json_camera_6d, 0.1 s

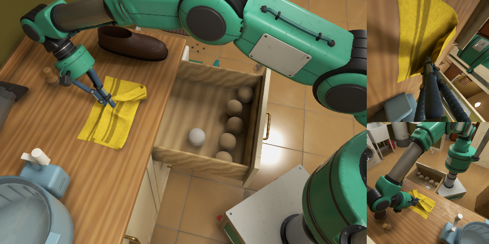R -235 -57 952, 48 69 54, 70 -67 24, 4. Camera 1062, 2 -50 -86
{"arm": {"position": [-0.235, -0.057, 0.952], "rotation": [-0.530, -0.256, 0.809, 0.698, -0.674, 0.243], "gripper": 0.004}}

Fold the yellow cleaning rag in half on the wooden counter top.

{"arm": {"position": [-0.263, -0.060, 0.959], "rotation": [-0.530, -0.256, 0.808, 0.698, -0.673, 0.245], "gripper": 0.000}}
